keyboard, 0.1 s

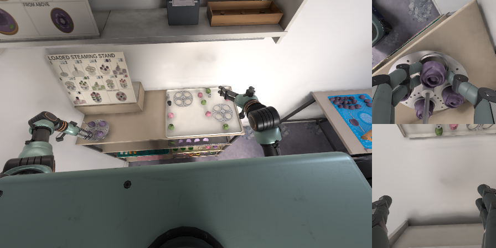R 238 459 404, -7 42 90, -100 0 -7, 126, tips 0 -75 146, 12 74 147, -12 74 147. L -634 741 291, 8 99 13, -83 0 56, 34, tips 0 26 145, 12 -25 147, -12 -26 147. Base. Camera 1658, 0 90 44, 100 0 0

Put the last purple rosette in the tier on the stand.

L> z4 thumb 0 2 0 index 0 -1 0 middle 0 -1 0
